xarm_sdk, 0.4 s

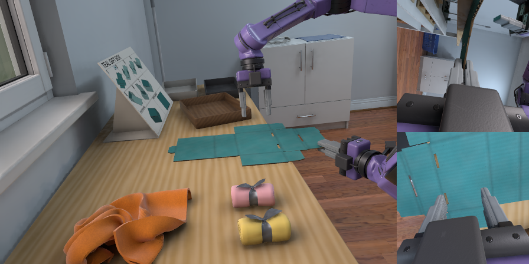R 562 -37 865, -8 24 -97, 95 33 0, 60. L 371 -1 781, 73 -68 0, 0 0 100, 6. Base. Camera 364 884 1172, 36 -86 -35, -93 -35 -11
right.set_servo_cartesian([561.9, -36.8, 864.9, 179.9, -14.9, 109.0])
right.set_gripper_position(543)
left.set_servo_cartesian([371.1, -0.7, 781.1, 90.2, -0.1, 47.1])
left.set_gripper_position(54)
base.move(0.0, 0.0, 0.0)

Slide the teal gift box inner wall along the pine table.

right.set_servo_cartesian([561.6, -36.9, 865.2, 179.9, -14.9, 109.0])
left.set_servo_cartesian([348.5, -1.6, 781.9, 90.1, 0.0, 47.0])
left.set_gripper_position(0)
base.move(-0.1, 0.0, 0.0)
